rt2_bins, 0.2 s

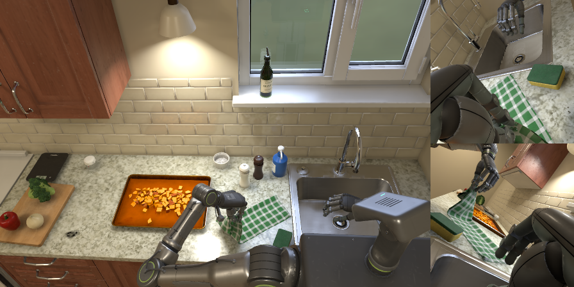R 545 -39 988, 11 60 -79, 15 78 61, 40, tips 18 26 148, 25 84 149, 5 84 149, -15 85 145, -33 88 130. L 462 371 1072, 3 -5 -100, -53 85 -5, 0, tips 17 -44 149, 25 -60 150, 5 -60 149, -15 -58 145, -33 -60 130. Camera -384 311 2292, 73 11 -68, 9 -99 -7

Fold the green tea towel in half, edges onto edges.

0 128 128 128 128 128 128 165 128 128 128 128 128 128 128 128 128 128 128 128 128 128 128 138 116 137 128 129 133 255 128 128 128 128 128 128 128 128 128 128 128 128 128 128 128
